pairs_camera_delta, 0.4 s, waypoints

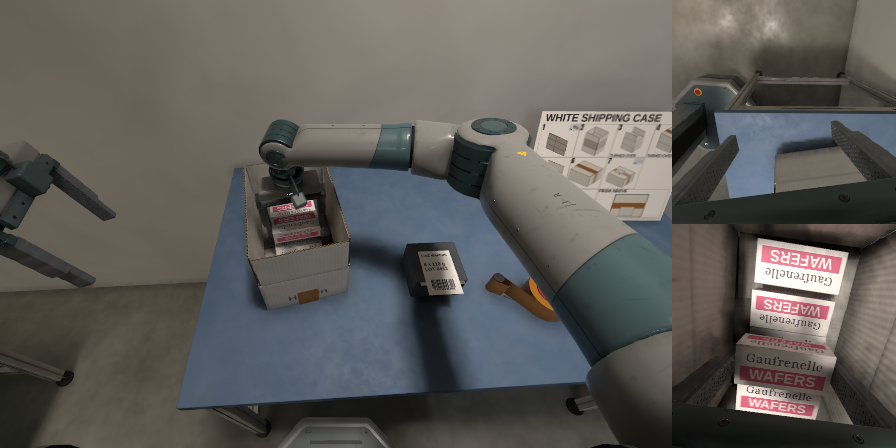R -102 5 756, -2 57 82, -97 17 -14, 116. L -406 33 503, 20 59 78, -22 -75 62, 128. Base. Head 0 50. Camera 1455, 0 -64 -77

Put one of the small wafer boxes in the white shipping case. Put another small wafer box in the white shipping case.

R: position x=-1 y=+12 z=+15 rotation rx=+0.2 ry=-0.1 rz=+0.0 grip=-5 | L: position x=+0 y=+0 z=+0
